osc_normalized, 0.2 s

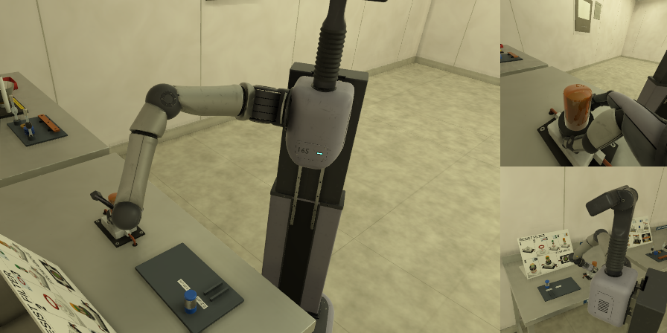R 323 -496 55, -14 -68 -72, -98 20 0, 52, tips 12 7 104, 20 72 105, 5 71 105, -8 34 49. Base. Camera 1086 56 776, -83 -20 -52, -27 96 7

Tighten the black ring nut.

[0.005, 0.003, 0.003, 0.002, 0.001, -0.197, 0.08, 0.000, 0.000, 0.000, 0.000, 0.000, 0.000, 0.000, 0.000, 0.000, 0.000, 0.006, -0.010, 0.000, 0.000, 0.000]
